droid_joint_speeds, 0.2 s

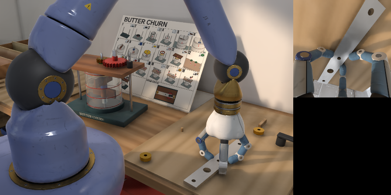R joints 14 36 -19 121 26 27 41, 397 -191 9, 0 0 -100, -6 -100 0, 38, tips 0 -31 133, 20 15 130, -21 15 130. Torso joints 583. Base. Camera -228 -477 475, 71 59 -39, 64 -77 -1

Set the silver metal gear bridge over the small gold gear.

[0.01, 0.01, 0.01, 0.00, 0.01, -0.01, 0.00, 0.85, 0.000, 0.006, -0.002, -0.010, -0.006, -0.005, 0.005, -0.003, -0.003, 0.000, 0.000, 0.000, 0.00]
